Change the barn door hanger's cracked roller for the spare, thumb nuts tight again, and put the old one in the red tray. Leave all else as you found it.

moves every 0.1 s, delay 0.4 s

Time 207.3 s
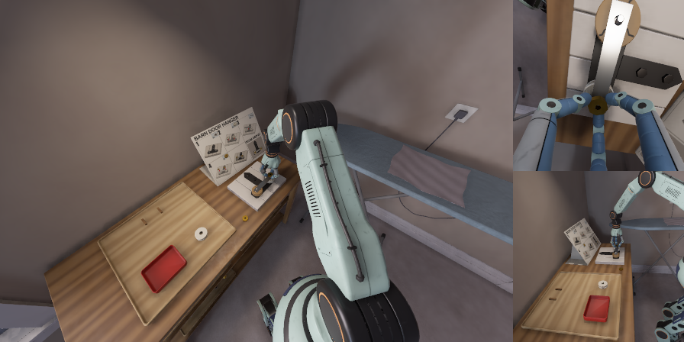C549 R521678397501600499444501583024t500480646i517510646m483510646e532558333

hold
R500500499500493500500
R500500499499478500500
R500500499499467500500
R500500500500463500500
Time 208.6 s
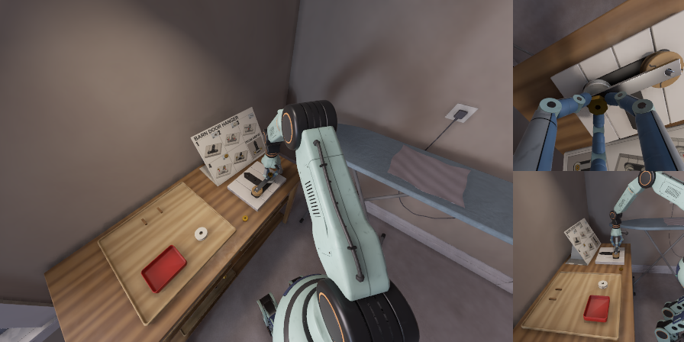C549 R521678397502600499400502510024t500480646i517510646m483510646e532558333

R500500500499462500500t500508497i489492494m510495495
R500499500500463500500t500507497i490493495m509495496
R500499500500463500500
R500500500500470500500m508496496
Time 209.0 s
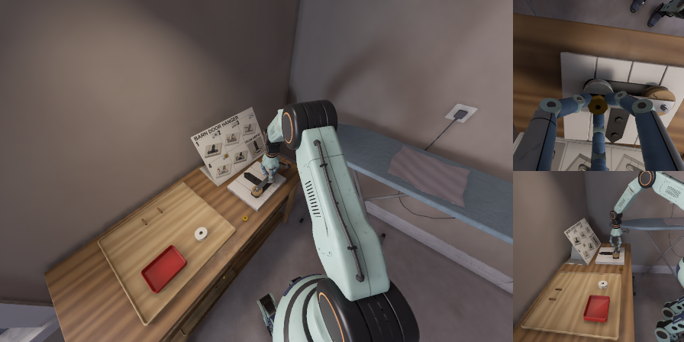C549 R521678397501600500414501449024t500480646i517510647m483510646e532557333

R500500500500484500500m509496496
hold
hold
R500500500500500500500
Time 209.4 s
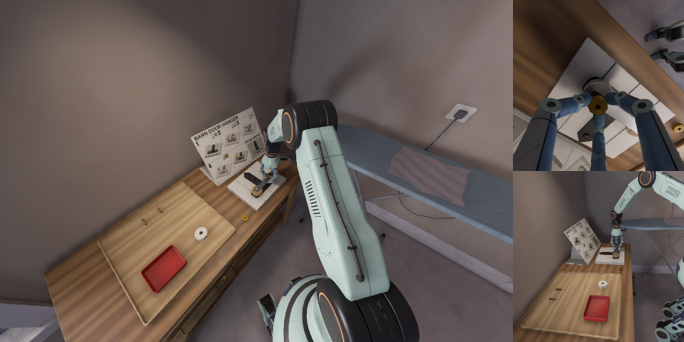C549 R521678397501600500454500411024t500480646i517510647m483510646e532557333

hold
R500499500
hold
R500499500
R500498500t500508497i489492494m509495495
Rt500509496i488492493m511494494
R500500500t500510496i486491493m512493494
hold
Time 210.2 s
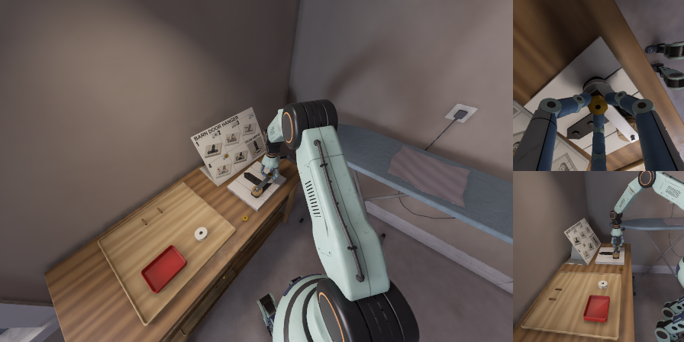C549 R521677397501600500467500406024t500480646i517510647m483510646e532557333

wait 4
Rt500508496i489492494m510494495
hold
hold
Rt500509496i487492493m511493494
Rt500510496i486492492m512493494
hold
hold
Ri486492493
hold
hold
hold
R500500500t500506497i491494495m508495496
Rt500501499i498499499m502499499
Rt500498500i501501500m499501500
Rt500497500i503502500m497502500
Rt500496500i503502500m497502500
hold
Rt500499500i503502500m498501500
Rt500500501i503501500m498501501
Rt500500501
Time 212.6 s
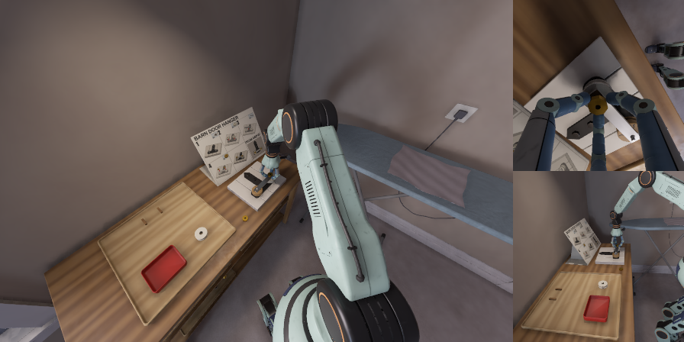C549 R521678397501600500467500406029t500477646i519511647m481511646e532557333

Rt500499501
Rt500499500
Rm499500500
hold
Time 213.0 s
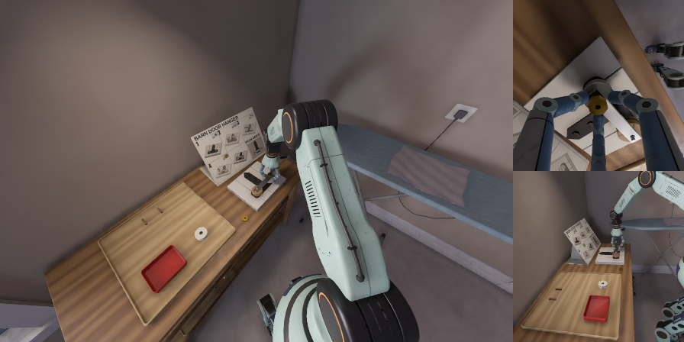C549 R521678397501600500467500406035t500475647i522513647m478513647e532557333

R500500500500504500500
R500500500500515500500
R500500500500526500500
R500500500500531500500
R500500501501531500500
R500500501501531500500
R500500500500530500500
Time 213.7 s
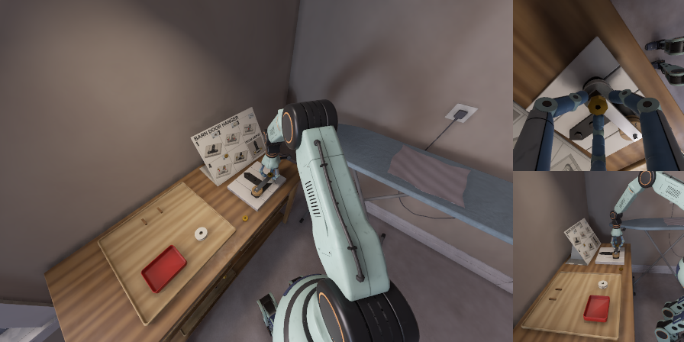C549 R521678397501600500458500409036t500474647i523513647m477513647e532557333

R500500500500530499500
R500500500500531499500
R500500500500531500500
R500500500501531500500
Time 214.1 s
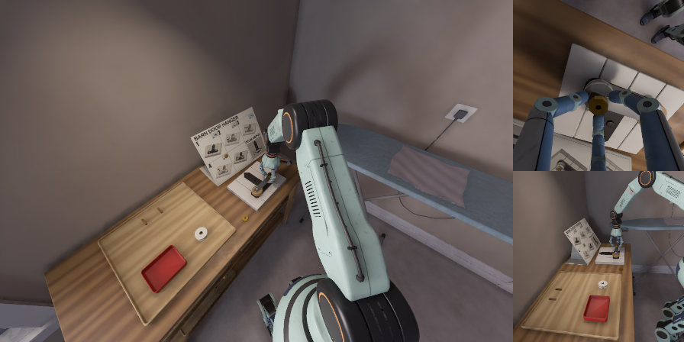C549 R522678397501600500426501433037t500474647i523513647m477513647e532557333

R500500500501531500500
R500500500500531500500
R500500500500531500500
R500500500500531500500
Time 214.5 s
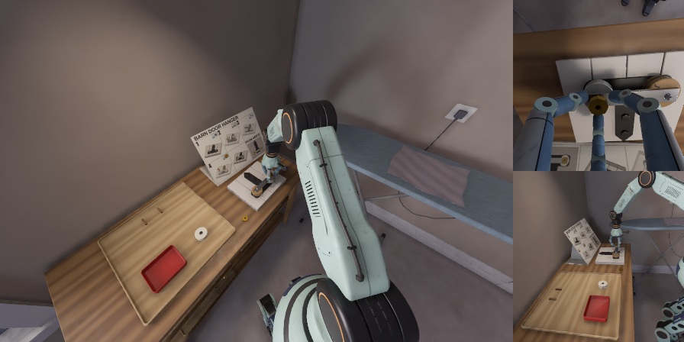C549 R522678397502600499402502479037t500474647i523513647m477513647e532558334

R500500500500531500500
R500500500501531500500
R500500500501530500500
R500500500500530500500
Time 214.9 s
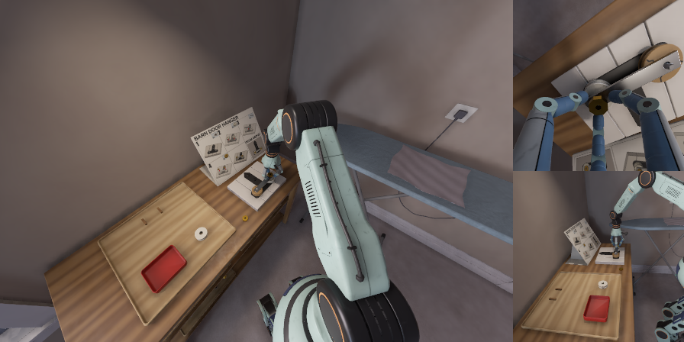C549 R522678397502600499403502525037t500474647i523513647m477513647e532558334

R500500500500531500500
R500500500500531500500
R500500500500531500500
R500500500500531499500
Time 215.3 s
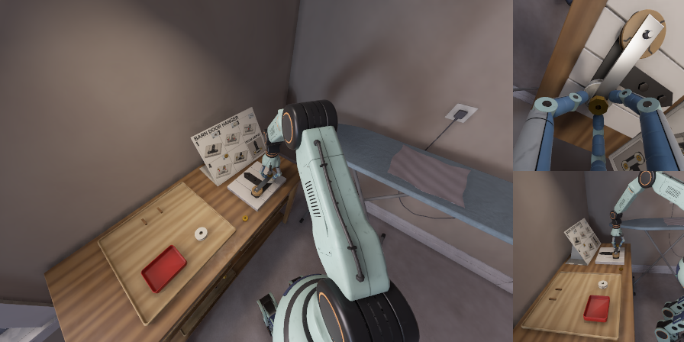C549 R522678397501600499425501566037t500474647i523513647m477513647e532558333

R500500501501531499500
R500500501501531500500
R500500500501530500500
R500500500500530500500
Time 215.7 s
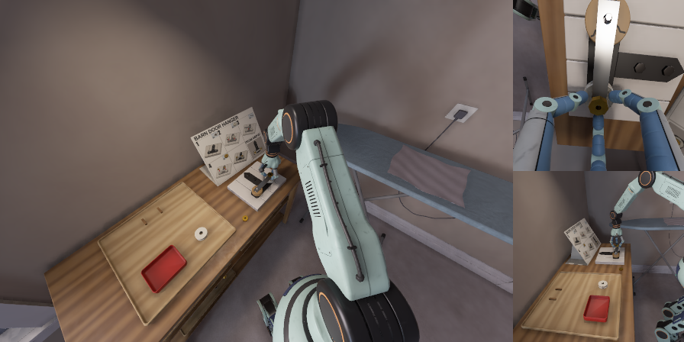C549 R522678397501600499463502593037t500474647i523513647m477513647e532558334

R500500500500527500500
R501500500500516500500
hold
R500500499
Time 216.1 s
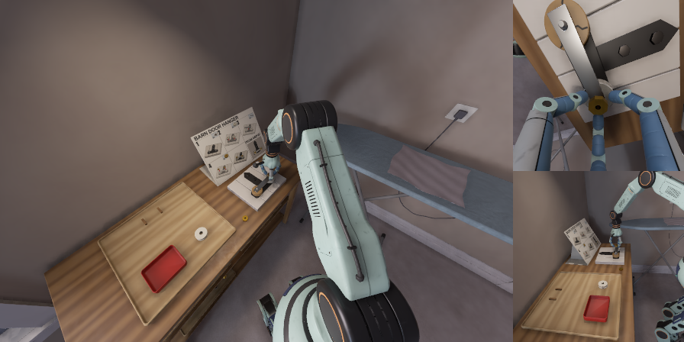C549 R522678397501600499508501600037t500474647i523513647m477513647e532558334

hold
hold
hold
hold
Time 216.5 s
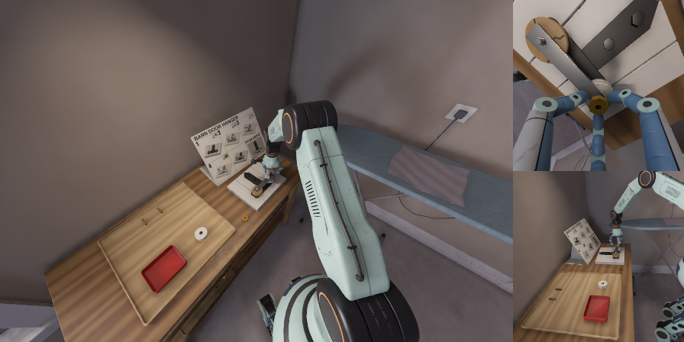C549 R522678397501600499533501594037t500474647i523513647m477513647e532558334

Rt500505500i495497500m505497500
hold
Rt500505500m505497500
Rt500505500i495497500m505497500
Rt500505500i499500499m501500499
Rt500501499i497498498m503498498
